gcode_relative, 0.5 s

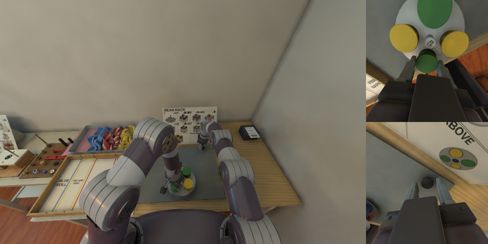R 609 -169 46, 0 0 -100, 70 -72 0, 48. L 310 34 107, 0 0 -100, -69 -73 0, 55. Base. Camera 26 -3 864, 72 -2 -69, -3 -100 0

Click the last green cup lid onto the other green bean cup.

T1 G91 G1 X0.0 Y0.7 Z-8.2 A0.0 B0.2 C-4.2 S47.7
T2 G91 G1 X-0.3 Y-0.3 Z-4.9 A0.0 B0.2 C0.0 S44.6
